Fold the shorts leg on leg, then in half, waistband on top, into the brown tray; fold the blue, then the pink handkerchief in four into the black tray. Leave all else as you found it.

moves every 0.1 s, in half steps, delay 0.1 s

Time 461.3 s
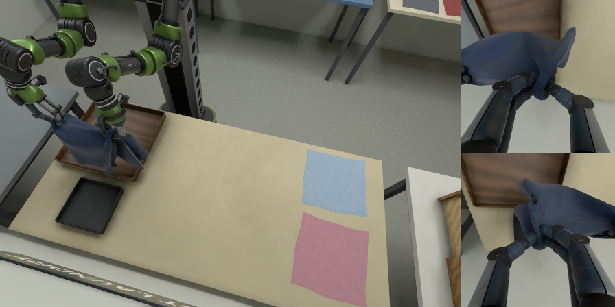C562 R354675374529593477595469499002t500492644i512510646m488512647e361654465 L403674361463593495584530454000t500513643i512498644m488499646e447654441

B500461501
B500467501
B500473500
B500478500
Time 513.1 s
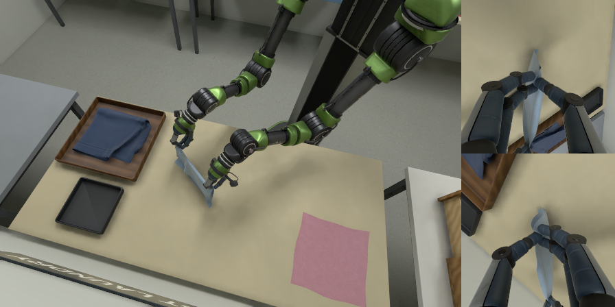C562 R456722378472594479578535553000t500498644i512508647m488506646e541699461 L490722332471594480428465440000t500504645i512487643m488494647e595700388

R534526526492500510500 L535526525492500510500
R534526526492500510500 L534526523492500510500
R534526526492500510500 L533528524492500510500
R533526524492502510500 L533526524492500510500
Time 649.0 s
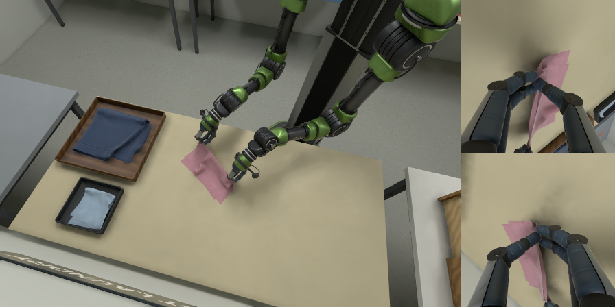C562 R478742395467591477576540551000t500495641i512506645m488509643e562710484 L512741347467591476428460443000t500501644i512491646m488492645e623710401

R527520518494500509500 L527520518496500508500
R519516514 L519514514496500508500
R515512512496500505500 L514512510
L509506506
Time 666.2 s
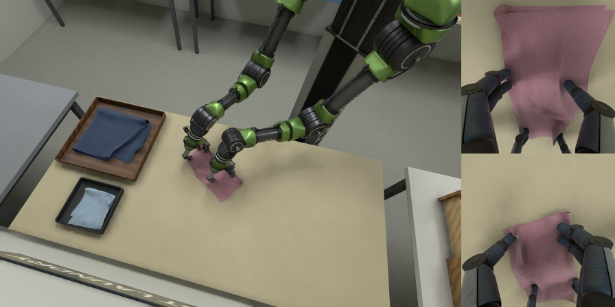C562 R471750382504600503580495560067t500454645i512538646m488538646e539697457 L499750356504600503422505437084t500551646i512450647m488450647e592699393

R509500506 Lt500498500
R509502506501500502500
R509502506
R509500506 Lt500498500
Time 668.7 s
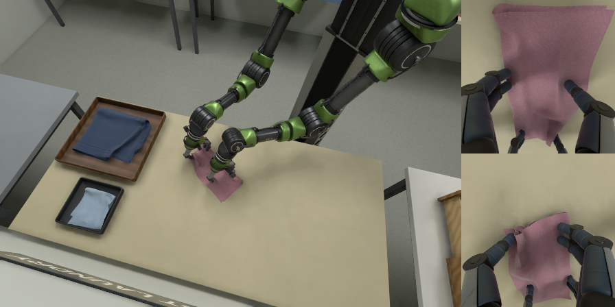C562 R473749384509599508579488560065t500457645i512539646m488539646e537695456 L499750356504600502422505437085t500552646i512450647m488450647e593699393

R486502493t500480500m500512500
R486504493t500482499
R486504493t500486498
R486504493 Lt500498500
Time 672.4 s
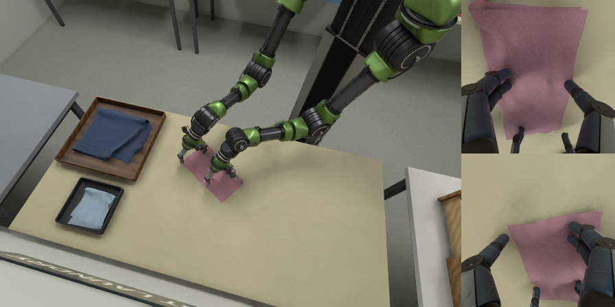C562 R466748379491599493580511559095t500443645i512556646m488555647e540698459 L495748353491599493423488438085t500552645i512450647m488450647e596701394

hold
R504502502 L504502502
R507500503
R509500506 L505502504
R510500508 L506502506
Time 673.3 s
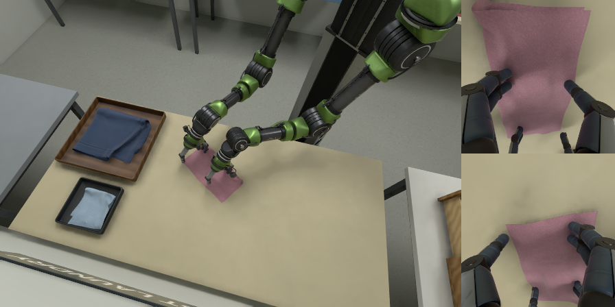C562 R467749380491599493580511559095t500443645i512555646m488555647e542699461 L496749354491599493423489438084t500552645i512451647m488450647e597702395

R512502511 Li500497499
R512502511 L506502506
R512502511i500505500 L507502507
R514502510 L509500506i500497500
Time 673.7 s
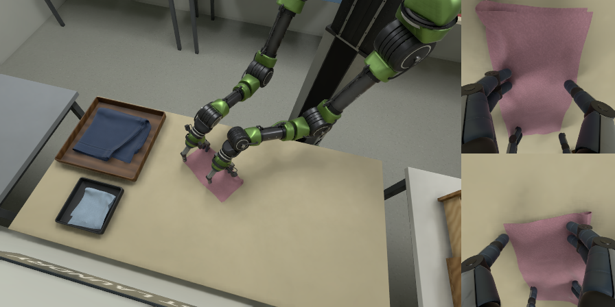C562 R469749381491599493580511559094t500443645i512552647m488555647e543700462 L497749354491599493423489438084t500552645i512450646m488450646e598702395

R514502510i500505499 L509500506
R513502508i500506499 L508502504
R510502508 L505502504m500498500
hold
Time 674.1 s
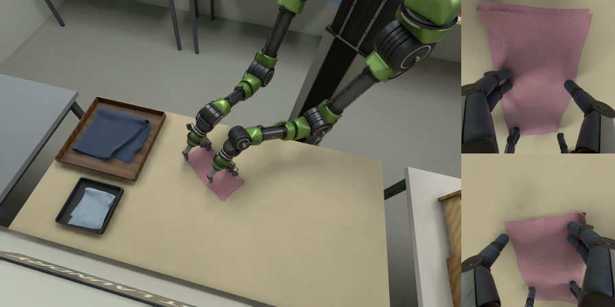C562 R471749383491599494580511559095t500443645i512555647m488555647e545701463 L498749355491599493423489438084t500552645i512449646m488451646e599703395

L504502502m500497501
Li500498501
Lm500497500
L504502502
Lm500496500
Lm500497500
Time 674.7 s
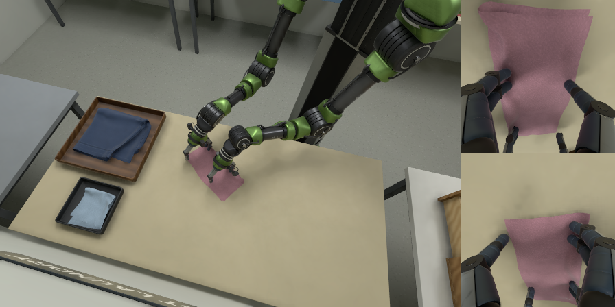C562 R471749383491599494580511559096t500443645i512556647m488555647e545702464 L498749355491599493423489438085t500552645i512450647m488449647e599703395

Li500497500
R503500501
R503494501 L503498501
R503486501 L503492501m500498499
R503476501i500501499 L503484501
R501470502i500498500 L501476502m500499500
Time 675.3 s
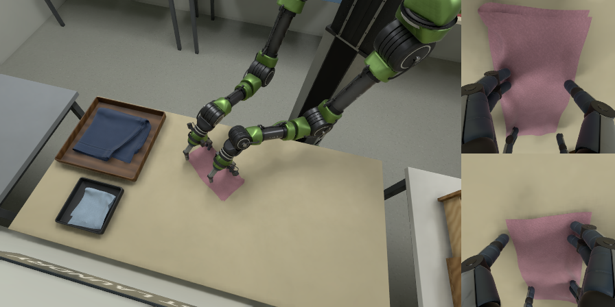C562 R471748383491599493580511559097t500443645i512558646m488555647e545702464 L498748355491599493423489438086t500552645i512448647m488448647e599703396

R501476502 L501480502i500501500m500501500
Li500502500m500502500
Ri500499500 L501494502
Ri500499500
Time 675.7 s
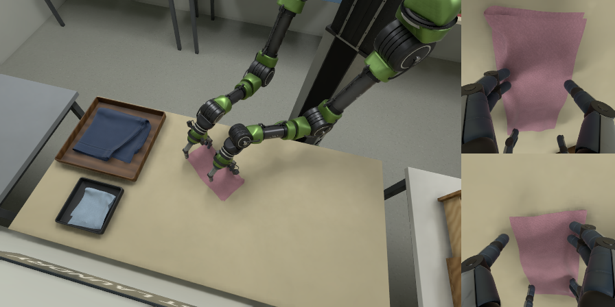C562 R471744384491599493580511559096t500443645i512557646m488555647e545702464 L498746356491599493423488438086t500552645i512448647m488449646e599703396

hold
hold
R508484497500498500500t500510500i500491500m500491500 L507486500t500492500i500508500m500509500
R516468495t500513500i500487500m500488500 L513472498500498500500t500488500i500511500m500513500
R525454491499494498500t500513500i500487500m500488500 L524462496500496500500t500488500i500511500m500513500
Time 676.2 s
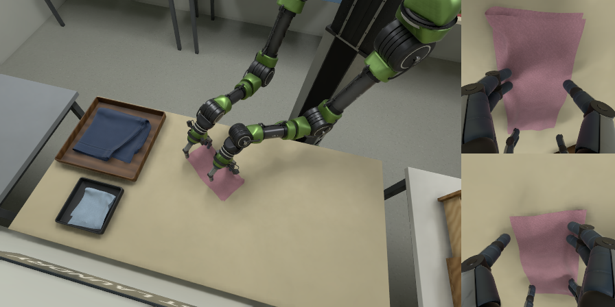C562 R472743383491599493579511560086t500448645i512551646m488551647e545702464 L498745356491599493423488438077t500548646i512453647m488454646e599703396

R531450489501494497500t500513500i500487500m500488500 L532460494502494499500t500488500i500512500m500512500
R541450485499492496500t500512500i500488500m500488500 L542460494502492499500t500488500i500512500m500512500
R547450481499490496500t500512500i500488500m500488500 L548460493503490498500t500489500i500512500m500511500
R555450478498488494500t500502500i500498500m500498500 L555460493503488498500t500496499i500503499m500503500
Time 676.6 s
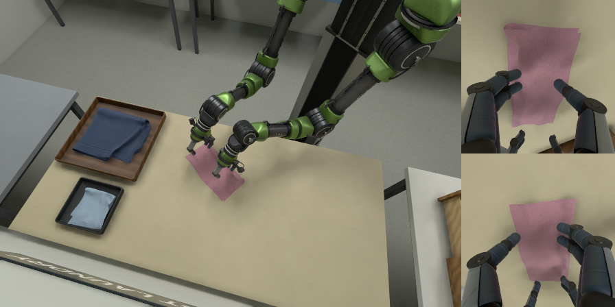C562 R477736381493599493577510562055t500464645i512536646m488536647e546702463 L503738355491599493425489435047t500532646i512467647m488469646e602704396

R562452474498486494500t500512498i500491499m500491499 L562462493503488498500t500487496i500510497m500510498
R568456472500484493500t500501500i500499500m500498500 L568464491502486496500t500497500i500503500m500502500
R571460470500484493500t500511498i500491499m500491499 L573468490502486496500t500490498i500509499m500508499
R572466472500482493500t500499501i500498500m500498500 L574474489502484496500t500504502i500499501m500498501
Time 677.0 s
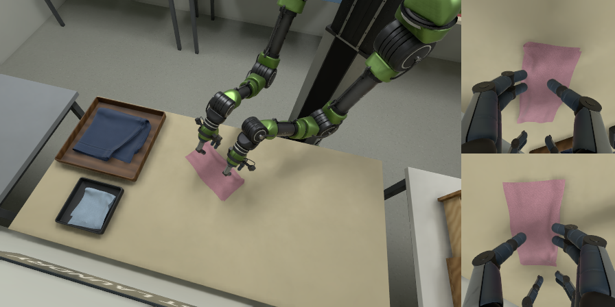C562 R487728377497600492573508568041t500472645i512530646m488530646e547701461 L513732353493600494430491429031t500523644i512475646m488476646e606706396

R574474470497482492500t500506499i500495499m500495499 L574480489503484498500
R572482472497484492500t500496502i500501501m500501501 L575486491503484498500
R574492470497484492500t500496501 L575492491503486498500
R574496470499484491500i500502501 L574496489503486498500
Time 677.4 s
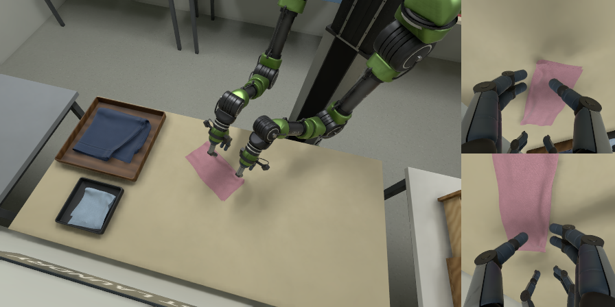C562 R498724372501600491566506575036t500474645i512527646m488527646e550701460 L526729351494600496436493423035t500526645i512474646m488474646e613708397

R574498470500484493500t500498500m500501500 L574498489503486498500
R573498469500484493500 L574498489502484496500
R571498470498484494500 L574498492502484496500
R574498470497482492500 L574500492502484496500
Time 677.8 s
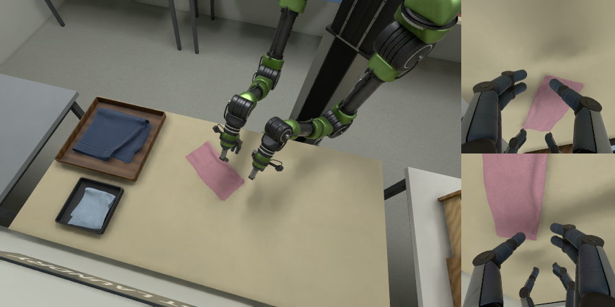C562 R510724367506599491559503581040t500471646i512528647m488528647e552701458 L538729349496600497443495418035t500527646i512474646m488474646e620709399

R572500472497482492500 L573500490503486498500
R574500470497482492500 L573500490503486498500
R572500472497484492500 L574498489503486498500
R572498472499484491500 L573498490503484498500
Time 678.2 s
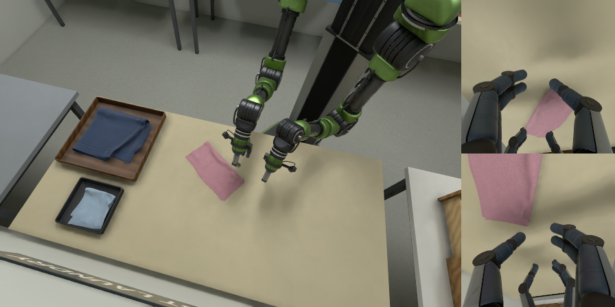C562 R522724362511599491551502586040t500471646i512528647m488528647e555701457 L549729348497600499450497414035t500527646i512474646m488474646e627711402

R569498474500484493500 L571498492502486496500
R563498475498486494500 L565498493502486496500
R557500477498488494500 L558498493502488496500
R547500481498490494500 L549500494502490499500
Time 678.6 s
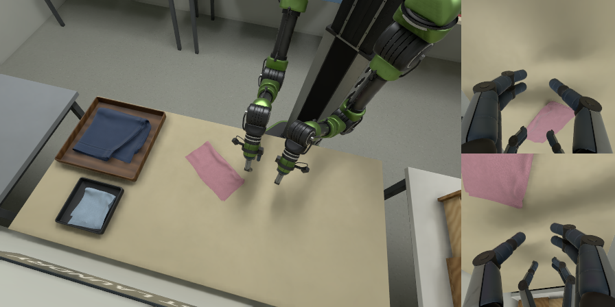C562 R533724357516598492543501590040t500471646i512528647m488528647e557700454 L561729346498600500457499410035t500527646i512474646m488474646e633711405

R541498485499490496500 L541500497502492499500
R533498488498492497500 L534500497502494499500
R526498492499494498500 L526498500501494497500
L516498499
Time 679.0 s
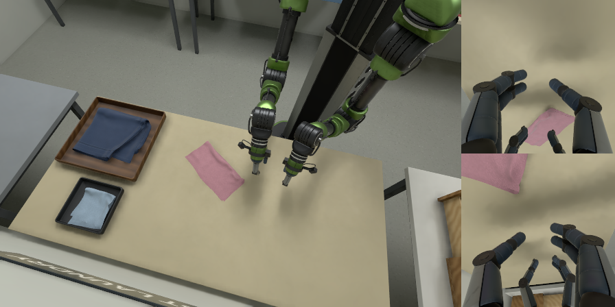C562 R540724354518598492539500592040t500471646i512528647m488528647e559700453 L567729345499600501461501408035t500527646i512474646m488474646e637711407

hold
L504498502500500500500
hold
R501498502
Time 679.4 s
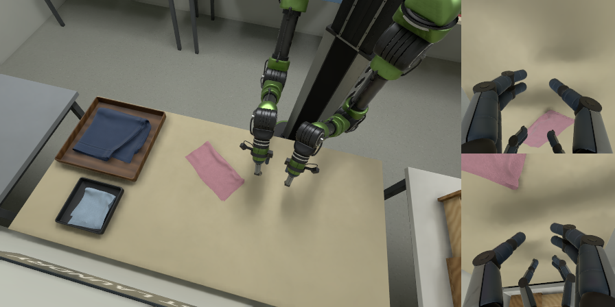C562 R541724354519598492538500593040t500471646i512528647m488528647e559700452 L569729345500600501462501407035t500527646i512474646m488474646e637711407

hold
B500499501
B502495504
B504490508
B507484512
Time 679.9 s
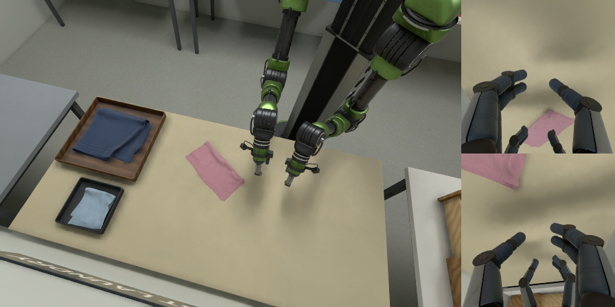C562 R542724353519598492537500593040t500471646i512528647m488528647e559700452 L569729345499600502462501407035t500527646i512474646m488474646e637711408

B509478516
B511473521
B513469525
B515464529
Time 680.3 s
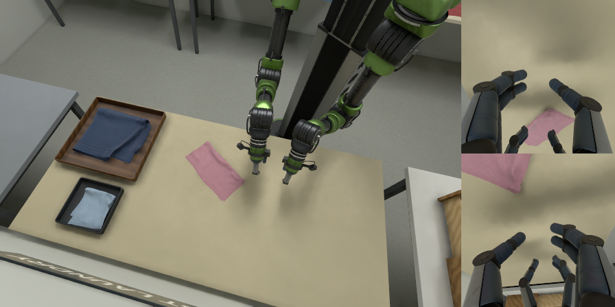C562 R538724355519598493533500594040t500471646i512528647m488528647e551700454 L566729348499600501467501406035t500527646i512474646m488474646e632711414

B517459532
B519455536
B522451539
B523447542
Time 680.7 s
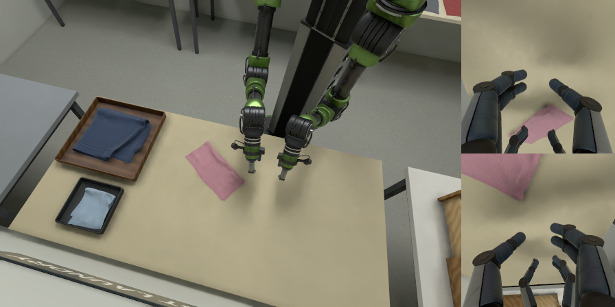C562 R533724357519598495524500597040t500471646i512528647m488528647e536700457 L562729352499600501476501403035t500527646i512474646m488474646e620711424

B525444545
B526441547
B527439549
B528436551
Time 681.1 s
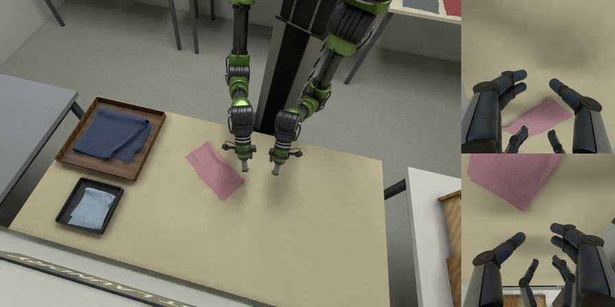C562 R525724359520598498511500599040t500471646i512528647m488528647e515700458 L554729358499600501489501401035t500527646i512474646m488474646e602711437

B530434553
B530433554
B530433554
B531432554
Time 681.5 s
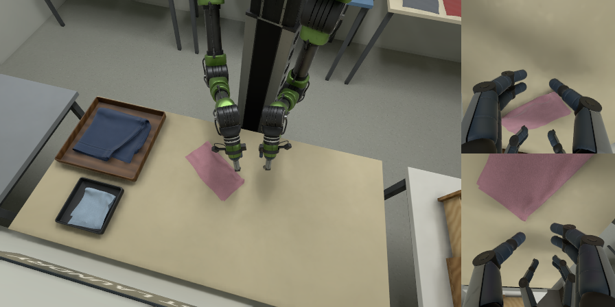C562 R515724359520598501495500600040t500471646i512528647m488528647e490700456 L544729363499600501505501400035t500527646i512474646m488474646e580711449

B531431555
B531432555
B530433554
B530434553
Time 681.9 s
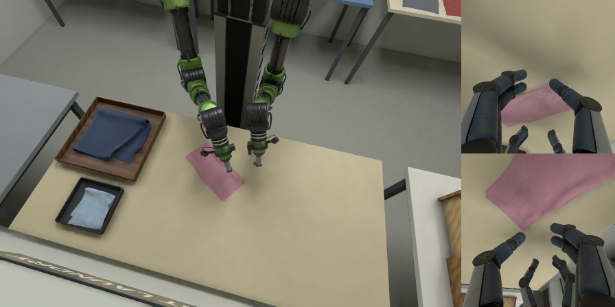C562 R505724359520598504479500598040t500471646i512528647m488528647e464700450 L533729367499600501521501402035t500527646i512474646m488474646e554711457

L500500500 B529435552
B528438550
B527440548
B525443546
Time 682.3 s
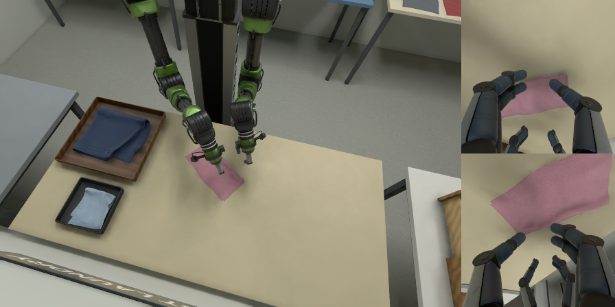C562 R496724356519598507464500593040t500471646i512528647m488528647e441700440 L522729369499600501536501407035t500527646i512474646m488474646e529711461

B523446543
B522449540
B521453537
B518457534
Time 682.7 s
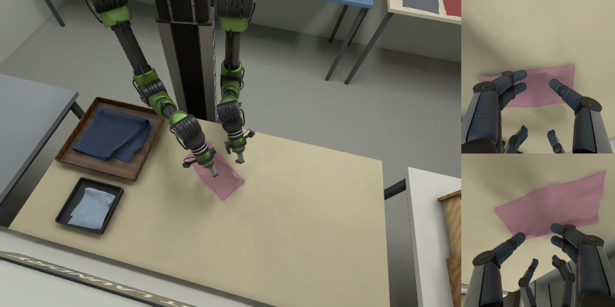C562 R488724353518598510452500588040t500471646i512528647m488528647e423700429 L512729369499600500548501412035t500527646i512474646m488474646e507711461

B516462531
B514466527
B512472523
B510477518
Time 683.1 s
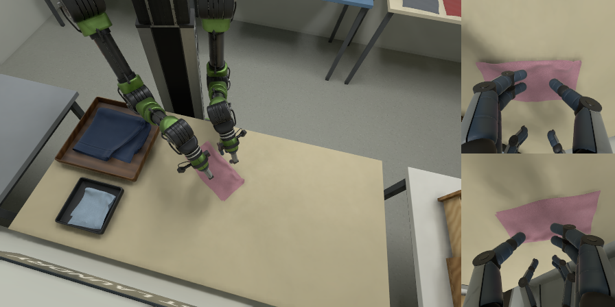C562 R483724350517598511444500583040t500471646i512528647m488528647e411700420 L505729368499600500556501417035t500527646i512474646m488474646e492711460

B508482514
B505487510
B503492506
hold
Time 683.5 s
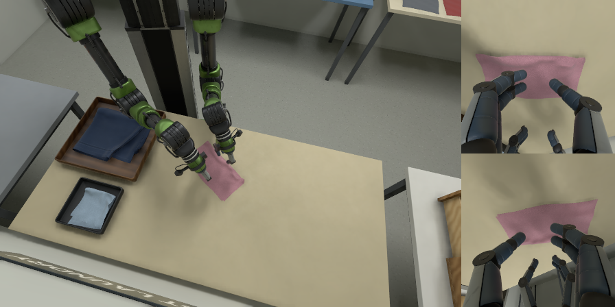C562 R481724348516598512441500580040t500471646i512528647m488528647e406700415 L502729367499600500559501419035t500527646i512474646m488474646e485711459

hold
hold
hold
hold
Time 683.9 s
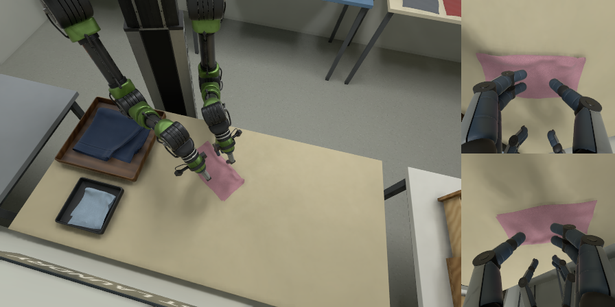C562 R481724349516598512440500580040t500471646i512528647m488528647e405700415 L502729367498600500560501420035t500527646i512474646m488474646e484711459

hold
L497498502
R499498506
R498498508 L496498505
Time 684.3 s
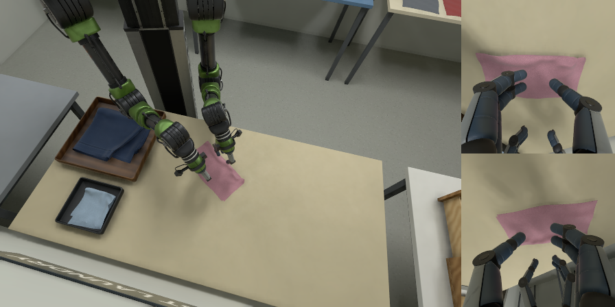C562 R481724348516598512440500580040t500471646i512528647m488528647e405700415 L502729367498600500560501420035t500527646i512474646m488474646e484711458

R500498512500502500500 L494498509500502500500
R499498513 L492498510
R498498516500504500500 L491498511500504500500
R499500517 L491500511
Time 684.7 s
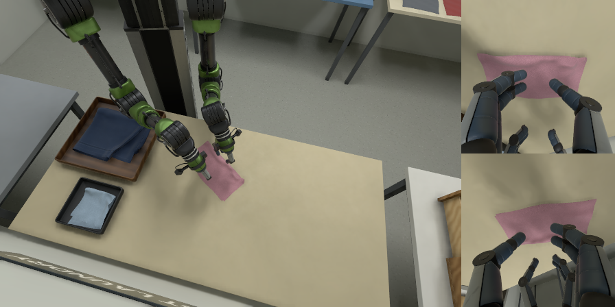C562 R481724350516598512441500581040t500471646i512528647m488528647e405700415 L502729368498600500559501419035t500527646i512474646m488474646e484711459

R499500517 L489500512
R499500517502502499500 L491500511500502500500
R498502516 L491502511
R498510516500502500500 L492514510500502500500
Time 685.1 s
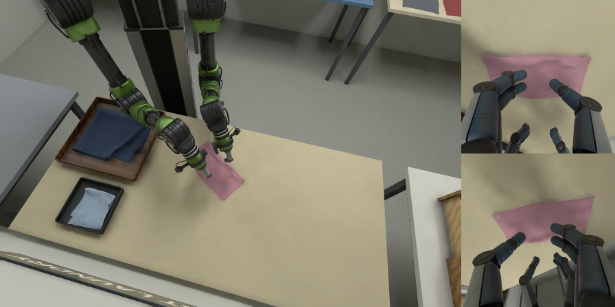C562 R481724352517598512442500581040t500471646i512528647m488528647e405701417 L500729370498600500558501418035t500527646i512474646m488474646e484711461

R499522513500502500500 L493530507500502500500
R499536510 L494550506
R499546506 L496564505
R498554504 L498572504
